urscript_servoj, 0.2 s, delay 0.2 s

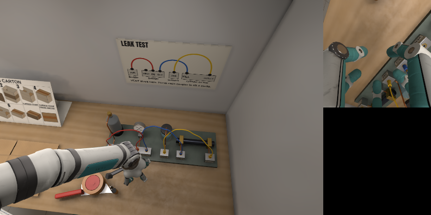R joints 26 29 117 1 33 -22, 484 -206 199, 2 0 -100, 100 -9 2, 63, tips 0 -40 147, 38 -12 147, 23 32 147, -23 32 147, -37 -12 147. Torso joints 788. Base. Camera 337 -389 1069, 49 19 -85, 37 -93 0
servoj([0.4591, 0.5076, 2.0384, 0.0197, 0.5749, -0.3866])
rq_move(153)
set_thumb([0.000, -0.040, 0.147])
set_index([0.038, -0.012, 0.147])
set_middle([0.023, 0.032, 0.147])
set_ring([-0.023, 0.032, 0.147])
set_little([-0.037, -0.012, 0.147])
set_torso([0.788])
set_base([0.000, 0.000, 0.0000])

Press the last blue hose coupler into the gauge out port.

servoj([0.4867, 0.4470, 2.0850, 0.0188, 0.5908, -0.4153])
rq_move(143)
set_thumb([0.000, -0.042, 0.147])
set_index([0.040, -0.013, 0.147])
set_middle([0.024, 0.034, 0.147])
set_ring([-0.025, 0.034, 0.147])
set_little([-0.040, -0.013, 0.147])
